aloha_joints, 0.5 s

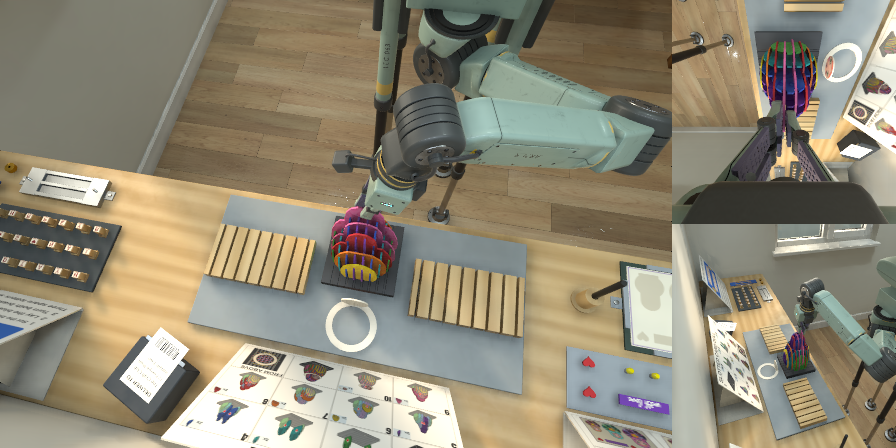R joints -54 105 58 113 57 98 19, 600 -94 1051, 0 -25 -97, 100 1 0, 2. Torso joints 612. Camera 870 -55 1650, -36 -14 -92, -22 97 -6
[-0.945, 1.830, 1.014, 1.973, 0.992, 1.715, 0.340, 0.02, 0.612]

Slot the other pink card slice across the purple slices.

[-0.952, 1.810, 1.032, 1.996, 1.009, 1.698, 0.340, 0.00, 0.612]
